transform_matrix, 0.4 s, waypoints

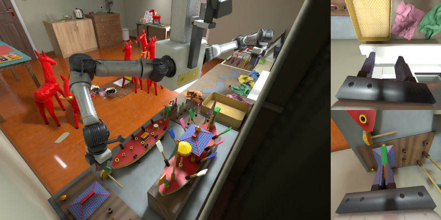R 227 -705 950, 1 -10 -100, 98 17 0, 4. L 330 400 1169, 0 0 -100, 0 100 0, 50. Base. Camera 669 -784 1552, -55 56 -62, 68 73 4
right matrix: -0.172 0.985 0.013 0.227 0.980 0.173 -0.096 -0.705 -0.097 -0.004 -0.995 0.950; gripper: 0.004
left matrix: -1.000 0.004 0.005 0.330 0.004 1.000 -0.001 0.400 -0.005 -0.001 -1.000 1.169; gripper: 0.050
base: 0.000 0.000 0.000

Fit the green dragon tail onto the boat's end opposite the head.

right matrix: -0.181 0.983 0.017 0.176 0.980 0.181 -0.084 -0.645 -0.086 0.001 -0.996 0.961; gripper: 0.000
left matrix: -1.000 0.003 0.004 0.331 0.003 1.000 0.000 0.400 -0.004 0.000 -1.000 1.170
